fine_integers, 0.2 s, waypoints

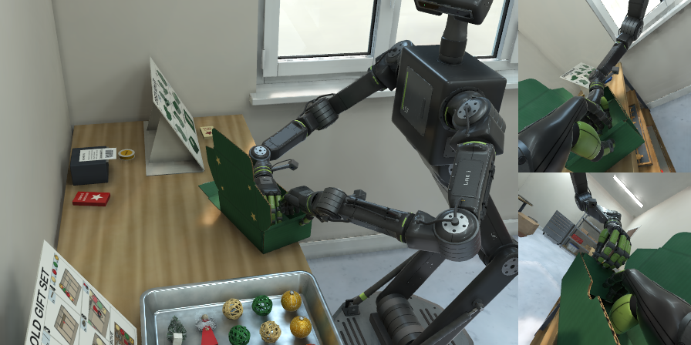R 487 33 830, 2 58 -82, 2 82 58, 40, tips 14 26 123, 21 91 127, 4 71 126, -12 72 121, -28 73 109. L 434 92 887, 10 -35 -93, -26 90 -36, 24, tips 15 -27 124, 21 -66 125, 4 -66 126, -12 -67 121, -27 -69 109. Base. Camera 806 1357 1791, -17 -85 -51, -98 19 2
48731,3343,83039,438,29816,9506,3978,1418,2620,12280,2124,9108,12658,377,7088,12586,-1211,7186,12116,-2762,7326,10932,43375,9242,88718,-4212,30038,-5639,2415,1478,-2678,12437,2107,-6605,12485,387,-6581,12568,-1222,-6736,12130,-2738,-6901,10947,0,0,0

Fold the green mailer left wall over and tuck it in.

48803,3112,83464,440,29824,9481,4268,1425,2654,12281,1968,9723,12404,380,7094,12582,-1209,7192,12113,-2757,7320,10929,43406,9259,88700,-4216,30045,-5628,2402,1463,-2689,12420,2104,-6617,12485,390,-6597,12566,-1226,-6731,12110,-2729,-6888,10946,-7,0,-3
